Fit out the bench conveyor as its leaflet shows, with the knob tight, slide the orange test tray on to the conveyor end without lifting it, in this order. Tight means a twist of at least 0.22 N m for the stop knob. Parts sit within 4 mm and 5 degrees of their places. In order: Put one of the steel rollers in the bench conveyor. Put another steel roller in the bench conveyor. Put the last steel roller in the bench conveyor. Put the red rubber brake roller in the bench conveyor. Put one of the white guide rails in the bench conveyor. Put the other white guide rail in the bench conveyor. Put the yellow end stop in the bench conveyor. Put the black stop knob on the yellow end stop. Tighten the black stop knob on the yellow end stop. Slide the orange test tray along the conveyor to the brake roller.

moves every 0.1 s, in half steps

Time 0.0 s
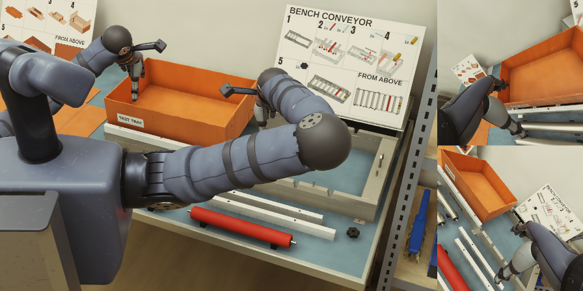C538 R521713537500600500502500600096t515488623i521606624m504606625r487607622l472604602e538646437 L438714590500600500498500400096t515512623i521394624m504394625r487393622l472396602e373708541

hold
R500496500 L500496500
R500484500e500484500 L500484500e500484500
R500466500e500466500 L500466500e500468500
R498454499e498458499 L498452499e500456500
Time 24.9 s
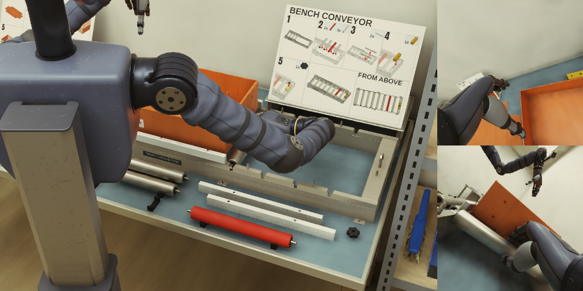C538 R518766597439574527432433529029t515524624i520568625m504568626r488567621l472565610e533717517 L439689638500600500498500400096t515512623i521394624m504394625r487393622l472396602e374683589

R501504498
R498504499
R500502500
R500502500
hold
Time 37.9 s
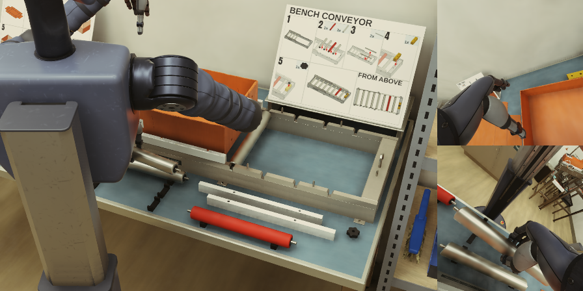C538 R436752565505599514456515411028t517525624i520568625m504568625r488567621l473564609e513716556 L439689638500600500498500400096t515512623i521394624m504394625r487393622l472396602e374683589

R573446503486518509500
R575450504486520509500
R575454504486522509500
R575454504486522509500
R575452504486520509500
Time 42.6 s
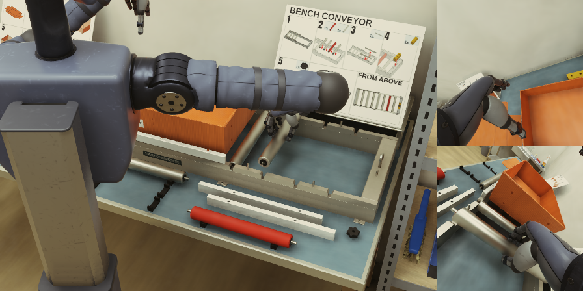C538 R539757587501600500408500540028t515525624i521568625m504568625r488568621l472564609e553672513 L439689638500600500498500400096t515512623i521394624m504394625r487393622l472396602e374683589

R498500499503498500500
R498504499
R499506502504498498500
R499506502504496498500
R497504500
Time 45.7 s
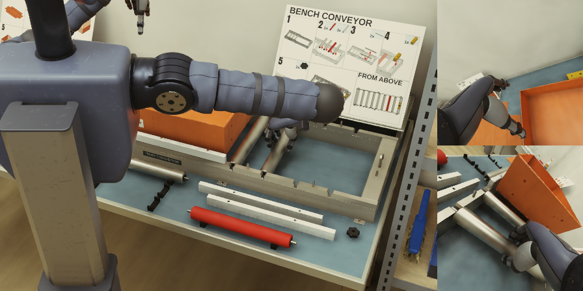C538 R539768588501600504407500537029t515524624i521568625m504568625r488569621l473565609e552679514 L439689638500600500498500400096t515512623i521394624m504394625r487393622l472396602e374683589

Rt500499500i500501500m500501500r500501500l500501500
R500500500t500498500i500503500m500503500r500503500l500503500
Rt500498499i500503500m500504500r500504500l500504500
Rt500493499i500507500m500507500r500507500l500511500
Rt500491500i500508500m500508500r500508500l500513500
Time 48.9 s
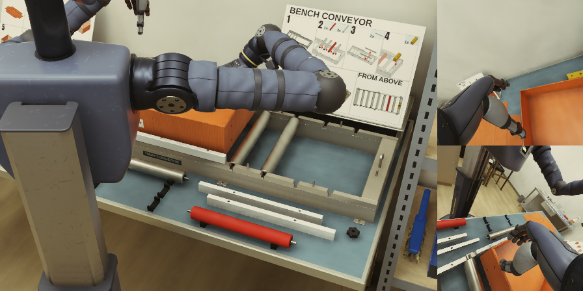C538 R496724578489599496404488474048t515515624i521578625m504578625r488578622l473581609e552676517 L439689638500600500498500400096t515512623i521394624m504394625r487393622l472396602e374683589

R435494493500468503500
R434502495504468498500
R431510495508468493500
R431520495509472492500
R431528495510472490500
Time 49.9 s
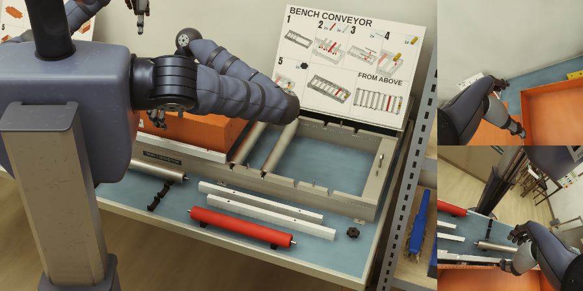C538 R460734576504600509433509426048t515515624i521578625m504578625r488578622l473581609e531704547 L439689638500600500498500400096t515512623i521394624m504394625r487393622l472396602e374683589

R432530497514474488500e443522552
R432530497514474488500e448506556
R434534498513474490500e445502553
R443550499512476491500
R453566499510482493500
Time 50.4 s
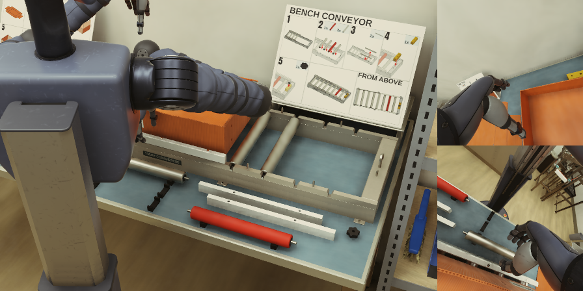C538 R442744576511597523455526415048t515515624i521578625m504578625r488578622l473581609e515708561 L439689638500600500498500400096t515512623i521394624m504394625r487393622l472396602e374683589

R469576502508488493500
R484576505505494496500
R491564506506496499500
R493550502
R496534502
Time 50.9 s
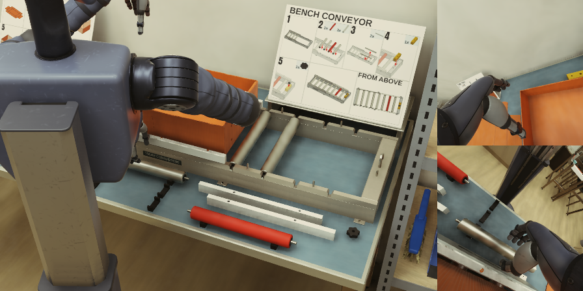C538 R437763577513595529462532413048t515515624i521578625m504578625r488578622l473581609e509714560 L439689638500600500498500400096t515512623i521394624m504394625r487393622l472396602e374683589

R497522500
hold
R500502500
hold
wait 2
R500502500
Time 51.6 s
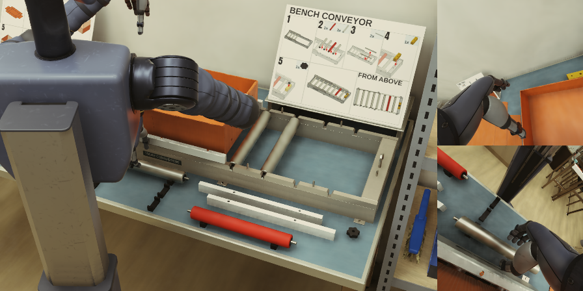C538 R437766578513595529462532413048t515515624i521578625m504578625r488578622l473581609e509715559 L439689638500600500498500400096t515512623i521394624m504394625r487393622l472396602e374683589

R500506500
R500510500501500498500
R500512500
R500512500
R498512499
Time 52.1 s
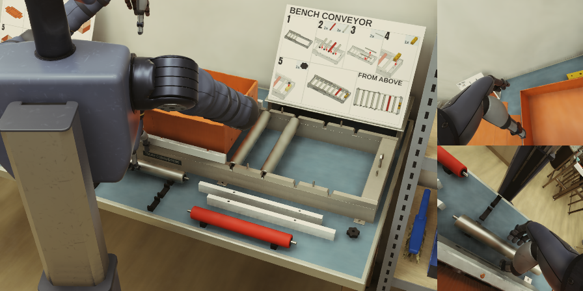C538 R437769578514595529462533414048t515515624i521578625m504578625r488578622l473581609e509716558 L439689638500600500498500400096t515512623i521394624m504394625r487393622l472396602e374683589

R498512499
R500512500
R500510500
R501510498
R501512498
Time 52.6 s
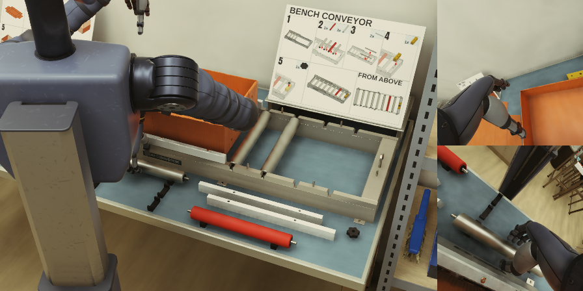C538 R437772578514595529462532413048t515515624i521578625m504578625r488578622l473581609e508717558 L439689638500600500498500400096t515512623i521394624m504394625r487393622l472396602e374683589

R500512500
R500512500
R500510500502498501500
R500510500
R500510500500500500500
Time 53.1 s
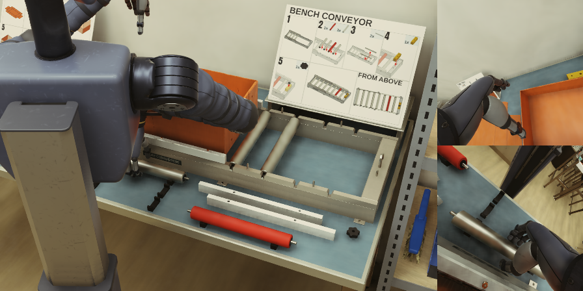C538 R437775578513594530462533413048t515515624i521578625m504578625r488578622l473581609e508717557 L439689638500600500498500400096t515512623i521394624m504394625r487393622l472396602e374683589

R498508499
R498504499
R500502500
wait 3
Rt500502500i500499500m500499500r500498500l500499500
Rt500505500i500496500m500495500r500495500l500496500
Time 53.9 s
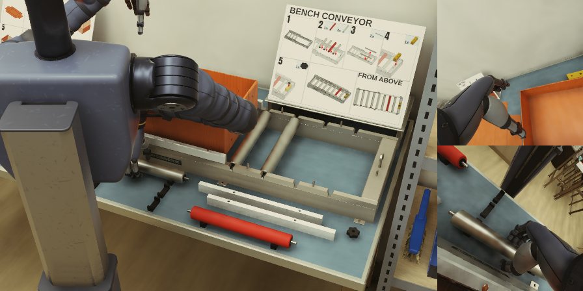C538 R437776578513595530462533413047t515516624i521578625m504578625r488578622l473581609e508718556 L439689638500600500498500400096t515512623i521394624m504394625r487393622l472396602e374683589

Rr500495500
Rt500504500i500496500m500495500r500495500l500496500
Rt499503500i500497500m500495500r500495500l500496500
Rt499503500i500497500r500495500l500496500
Rt500503500i500497500m500495500r500495500l500496500
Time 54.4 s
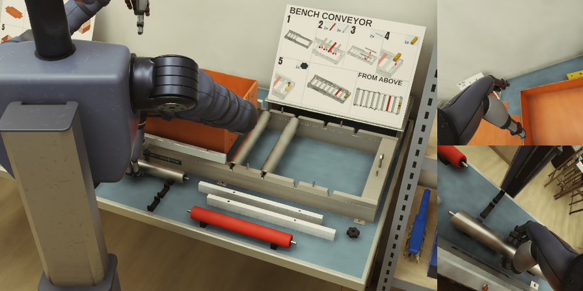C538 R437776578513595530462533413035t515521624i521572625m504571625r488571622l473574609e508718556 L439689638500600500498500400096t515512623i521394624m504394625r487393622l472396602e374683589

Rt500503500i500497500m500501500r500500499l500495500
Rt500499500i500497501m500501500r500501500l500495500
Rt500502500i500501501m500499500r500499500
Rt502519495i500492498m500493498r500497499
Rt504536487i499482494m500488496r500495499
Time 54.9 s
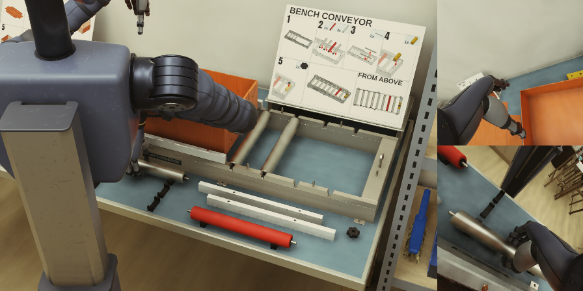C538 R437776578513595530462533413031t515524624i521570625m504570625r488570622l473568609e508718556 L439689638500600500498500400096t515512623i521394624m504394625r487393622l472396602e374683589

Rt505543481i499477492m500486495r500493498
hold
R498496499t505542481i500477492m501485495l500498500
R498490499
R498482499
R498476499
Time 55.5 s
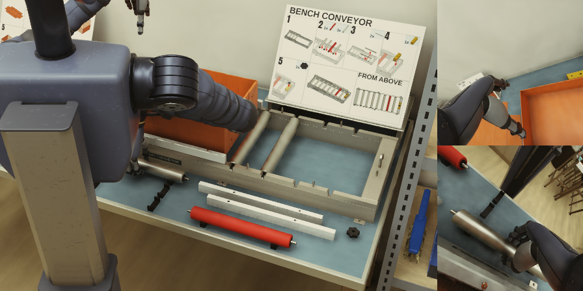C538 R437774578513595530462533413029t516525624i521570625m504569625r487569621l473566609e508717557 L439689638500600500498500400096t515512623i521394624m504394625r487393622l472396602e374683589

R500466497499500502500
R498456496
R498450496497500500500
R498444496
R498436496497500500500
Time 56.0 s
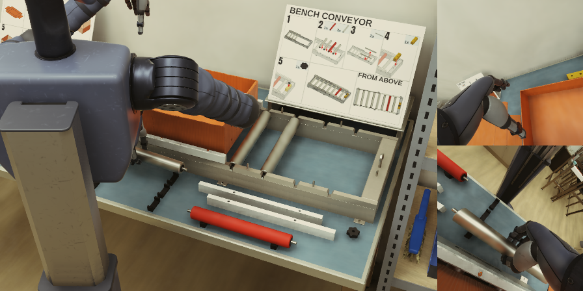C538 R436763577512595528462531413029t517525624i521570625m504569625r487569621l473566609e509714559 L439689638500600500498500400096t515512623i521394624m504394625r487393622l472396602e374683589

R501430496496502502500
R512424491493504502500t502542481i499476492
R526420489489508504500
R540422487486510509500e549456502
R548426486483512510500e560448493
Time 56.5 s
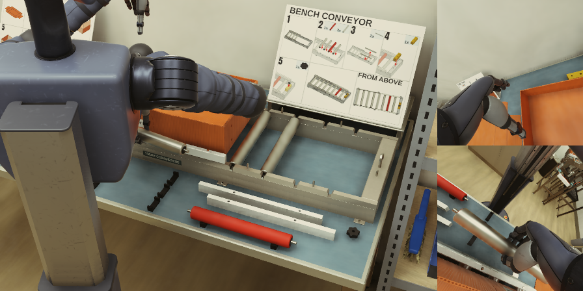C538 R441743574509598520456522413029t516525624i520570625m504569625r487569621l473566609e516707562 L439689638500600500498500400096t515512623i521394624m504394625r487393622l472396602e374683589

R557430488481516508500
R563436490482520511500
R570454490484524511500
R576472492487528510500
R579482495487528510500t501542481r501494499
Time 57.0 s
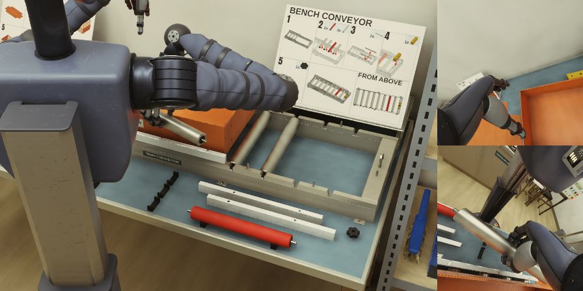C538 R459728571501600504438504421029t517525624i520570625m504569625r487569621l473566609e534696549 L439689638500600500498500400096t515512623i521394624m504394625r487393622l472396602e374683589

R584486495488530509500
R584486495490530510500
R584488495490530510500
R585490494491530508500
R586492495491530506500
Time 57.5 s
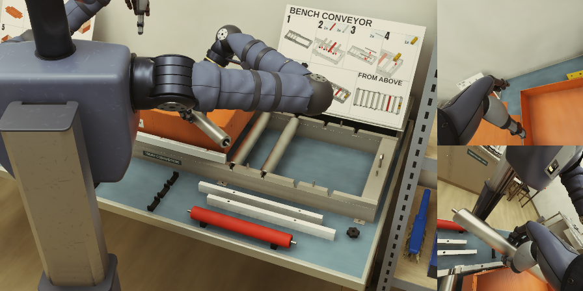C538 R482725569491599495419490443029t516525624i520570625m504569625r487569622l473566609e550681526 L439689638500600500498500400096t515512623i521394624m504394625r487393622l472396602e374683589

R587496498494530501500
R587500501498530496500
R586502502500530493500
R586502502502530491500t501542481r501493498
R586502502502530491500
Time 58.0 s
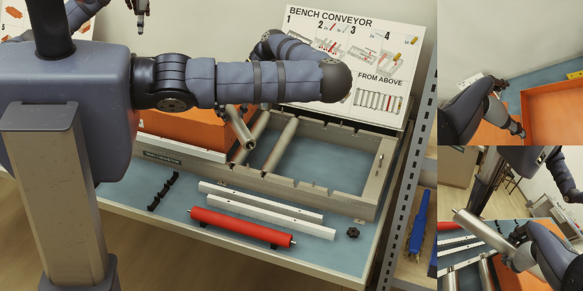C538 R506726570492600496405491469029t516525624i520570625m504569625r488569622l473566609e554662511 L439689638500600500498500400096t515512623i521394624m504394625r487393622l472396602e374683589

R588504503500530490500
R586504505500530490500e496466475
R586502505502530491500
R586502505502530491500
R585504504502530491500
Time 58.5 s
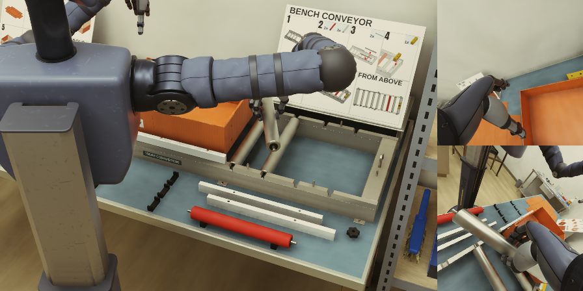C538 R531727571499600498400499497029t515525624i520570625m504569625r488569622l473566609e553651504 L439689638500600500498500400096t515512623i521394624m504394625r487393622l472396602e374683589

R583504503502530491500
R585504504500530490500
R588504503500530490500
R586506502502528491500
R583514500500524490500
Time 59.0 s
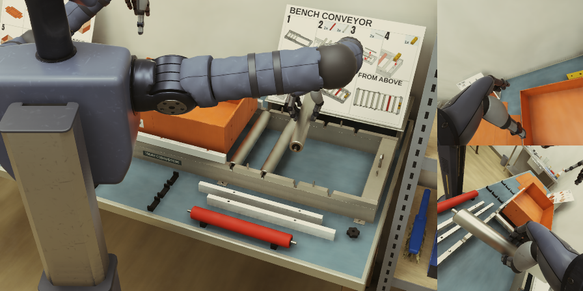C538 R555730572506600498404507525029t515525624i520570625m504569625r488569622l473566609e553649503 L439689638500600500498500400096t515512623i521394624m504394625r487393622l472396602e374683589

R578526496499518492500t500542481m500485494
R576536492499514492500
R573542490497510490500
R564546488497508490500
R556552489498506493500
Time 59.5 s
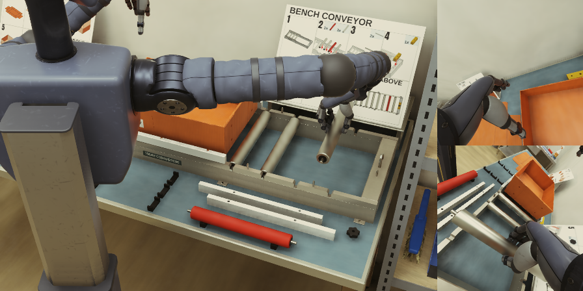C538 R576740570513599495408514538029t514525624i520569625m503569625r488569622l473566609e554658507 L439689638500600500498500400096t515512623i521394624m504394625r487393622l472396602e374683589

R539554492498504493500
R518552496
R506544499
R500536500
R498526499
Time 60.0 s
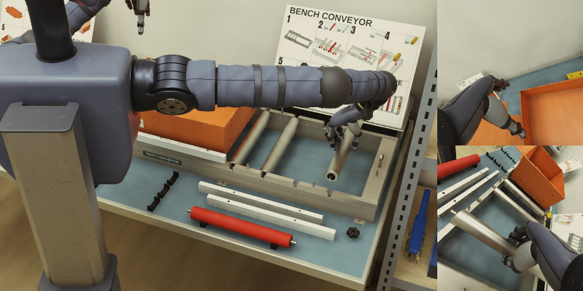C538 R582754569516599493410517539029t514525624i520569625m503569625r488569622l473566609e554668512 L439689638500600500498500400096t515512623i521394624m504394625r487393622l472396602e374683589

R497516498
R498506499
R497500500500502500500
R497496500
hold
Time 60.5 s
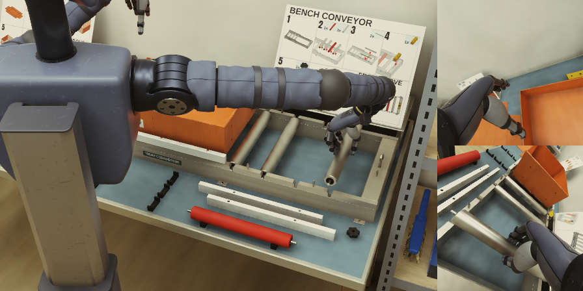C538 R581757569516598493410517540029t514525624i520569625m503570625r488569622l473566609e554670513 L439689638500600500498500400096t515512623i521394624m504394625r487393622l472396602e374683589

hold
R500496500
R500498500t503542481i500477492
hold
R498502499503498500500
R498506499
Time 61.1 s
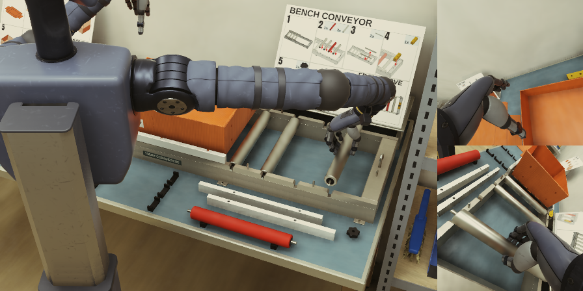C538 R582758569516599494410517539029t514525624i521569625m503570625r488569622l473566609e554670513 L439689638500600500498500400096t515512623i521394624m504394625r487393622l472396602e374683589

R500506500501498498500
R500506500501498498500
R498506499
R498506499
R498506499
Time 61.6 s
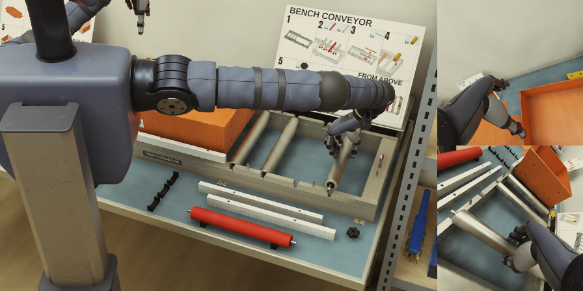C538 R582761569517598495409517538029t514525624i521569625m503570625r488569622l473566609e553671513 L439689638500600500498500400096t515512623i521394624m504394625r487393622l472396602e374683589

R498506499
R498506499
R500504500
R500504500
R497506500
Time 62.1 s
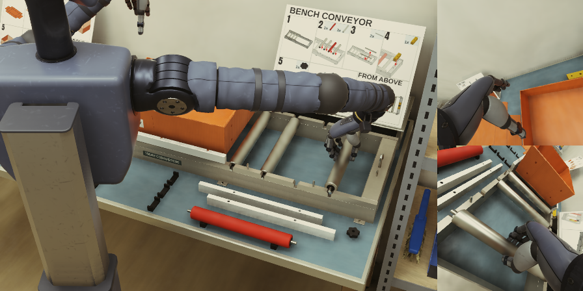C538 R582763569517598495409517538029t514525624i521569625m503570625r488569622l473566609e553673514 L439689638500600500498500400096t515512623i521394624m504394625r487393622l472396602e374683589

R497506500
R498506499
R500506500
R498506499
R497506500
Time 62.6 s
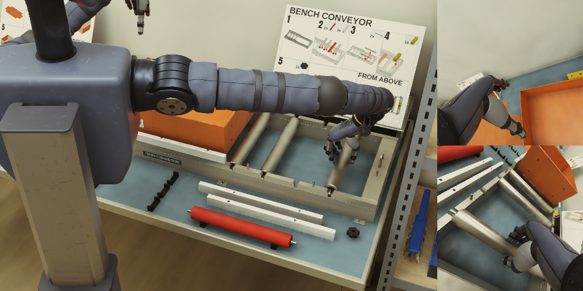C538 R582766569517598495409517538029t514525624i521569625m503570625r488570622l473566609e553675515 L439689638500600500498500400096t515512623i521394624m504394625r487393622l472396602e374683589

R498506499
R497506500
R497494500
hold
hold
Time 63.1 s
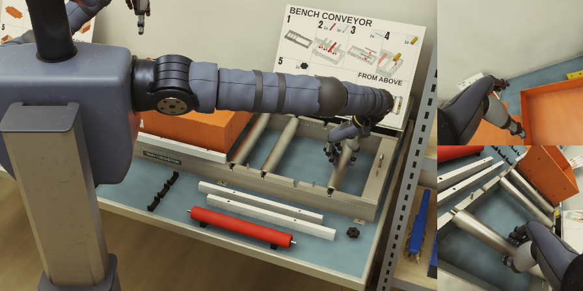C538 R582766569517598495409517538029t514525624i521569625m504569625r488569622l473566609e553676515 L440689638500600500498500400096t515512623i521394624m504394625r487393622l472396602e374683589

Rt504542481i500478493r500493498
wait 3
R497498500
hold
R499500502
R499502502
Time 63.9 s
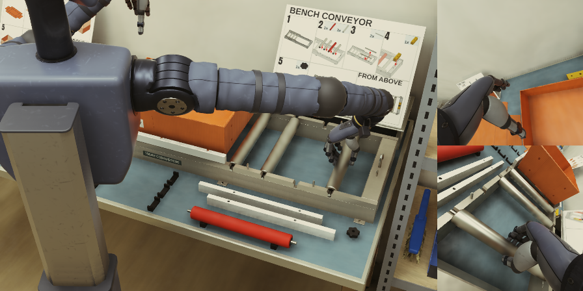C538 R582767569517598495409517538029t514525624i522569625m504569625r488569622l473566609e553676515 L439689638500600500498500400096t515512623i521394624m504394625r487393622l472396602e374683589

hold
R498500499
R498502499
R498502499
Rt505542481m501484494
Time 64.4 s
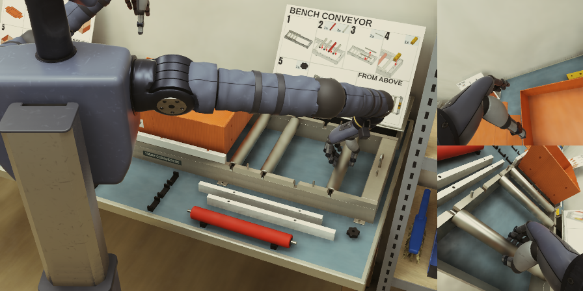C538 R582768569517598495409517538029t514525624i522569625m504569625r488569622l473566609e552677516 L439689638500600500498500400096t515512623i521394624m504394625r487393622l472396602e374683589

R498502499
hold
R500498500
R498498499
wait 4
R500500500t504535487i498482495m501487496r500494498
Rt501514497i499493499m500495499r500498500
R498500499t500499500i500501500m500501500r500501500l500501500
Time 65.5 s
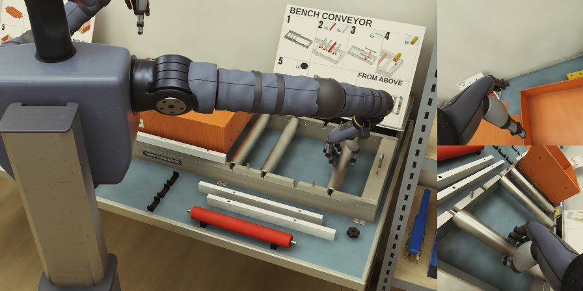C538 R582768569517598495409517538031t514524624i521570626m504570626r487570622l473566609e552677516 L439689638500600500498500400096t515512623i521394624m504394625r487393622l472396602e374683589

R500500500500500500500t500498500i501502500m500502500r500502500l500502500
Rt500498500i501503500m500503500r500503500l500504500
Rt500497500i501504500m500504500r500504500l500505500
Rt500489500i500510500m500510500r500510500l500514500
Rt501492500i499507500m500507500r500507500l500511500
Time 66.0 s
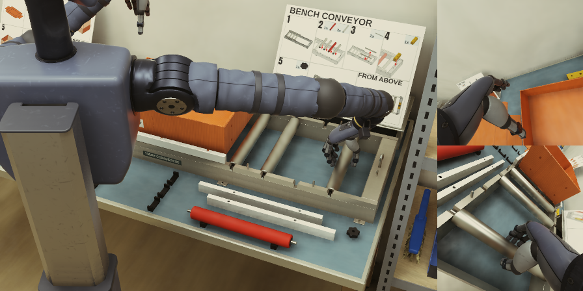C538 R582768569517598495409517538047t514516624i522578626m504578626r487578622l472577610e552677516 L439689638500600500498500400096t515512623i521394624m504394625r487393622l472396602e374683589

Rt501495500i499503500l500508500
Ri499500500
Rt500501500m500499500
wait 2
R498490499
R498480499
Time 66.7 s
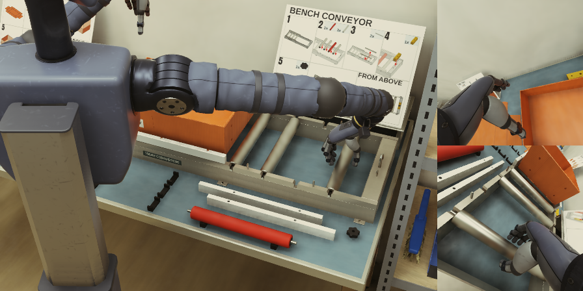C538 R582766569517598495409517538050t515514624i521579626m504579626r487580622l472582610e553677515 L439689638500600500498500400096t515512623i521394624m504394625r487393622l472396602e374683589

R498466499
R497452498499502502500
R494436495498500503500
R489426492498494503500
R474438481499484504500
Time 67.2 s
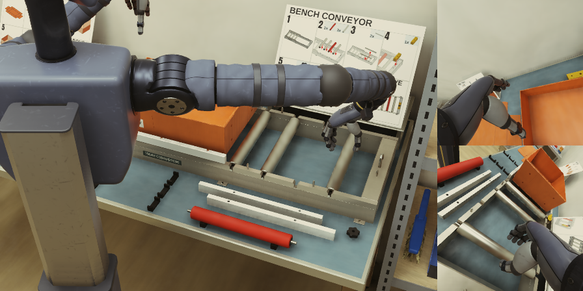C538 R580751567515599494408516535050t515514624i521579626m504579626r487580622l472582610e554666511 L439689638500600500498500400096t515512623i521394624m504394625r487393622l472396602e374683589

R460458467501476508500
R453472462500472510500
R453480462500470510500
R453484462500468510500
R454484461500468510500
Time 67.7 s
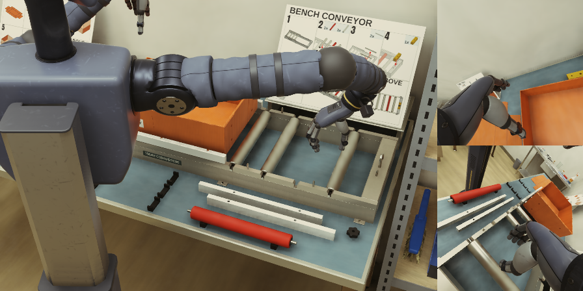C538 R567744557508600498401508508050t515514624i521579626m504579626r487580622l472582610e553653505 L439689638500600500498500400096t515512623i521394624m504394625r487393622l472396602e374683589

R456482462502470511500
R455482463501470508500
R453484462501470508500
R452488461500470507500
R450496463498468506500
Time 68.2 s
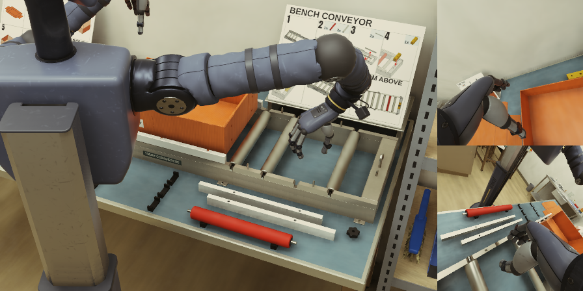C538 R554740547501600500402501479050t515514624i521579626m504579626r487580622l472582610e552644501 L439689638500600500498500400096t515512623i521394624m504394625r487393622l472396602e374683589

R449504464499468504500
R452510464499468504500
R452512464499468502500
R450514463499470502500
R448514463499470502500
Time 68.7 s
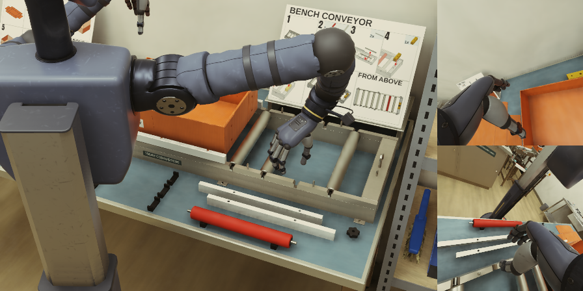C538 R540744537499600500413499451050t515514624i521579626m504579626r487580622l472582610e550640500 L439689638500600500498500400096t515512623i521394624m504394625r487393622l472396602e374683589

R448514463499468502500
R450514463499468502500
R450514463499468502500
R449514464499468502500
R449512464499468502500
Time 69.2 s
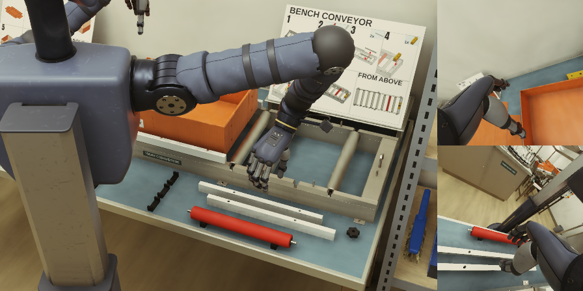C538 R527748527498600498432498426050t515514624i521579626m504579626r487580622l472582610e550639501 L439689638500600500498500400096t515512623i521394624m504394625r487393622l472396602e374683589

R446512465499470502500
R446518465499470502500
R448528466500470500500
R453544469501474498500
R459554474501480498500
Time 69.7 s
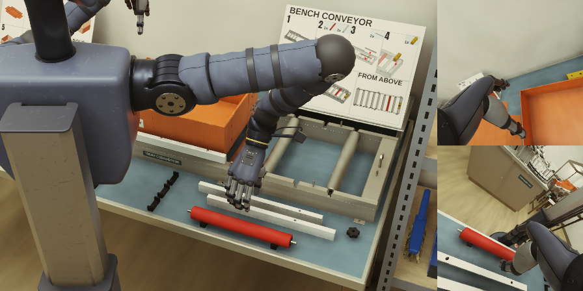C538 R513756518499600499454498411050t515514624i521579626m504579626r487580622l472582610e552646505 L439689638500600500498500400096t515512623i521394624m504394625r487393622l472396602e374683589

R469552482503488500500
R477544488503492500500
R484532491
R491520496501496498500
hold
